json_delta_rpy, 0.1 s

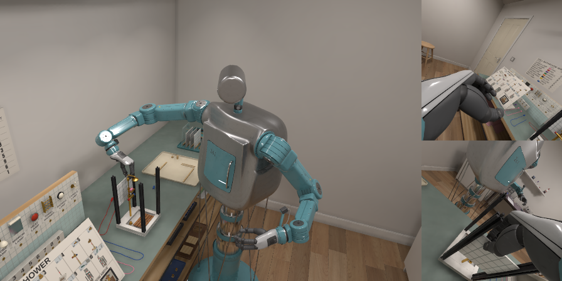R 421 -333 241, -1 11 -99, -49 87 10, 0, tips 15 39 124, 20 53 125, 4 54 125. L 268 315 281, 36 -89 -26, -93 -38 0, 31, tips 15 -23 125, 21 -70 125, 4 -70 125. Base. Camera 935 902 1125, -57 -68 -46, -78 62 6

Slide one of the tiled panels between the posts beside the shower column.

{"right": {"position": {"x": 0.0, "y": -0.1, "z": -1.6}}, "left": {"grip": 0.32}}
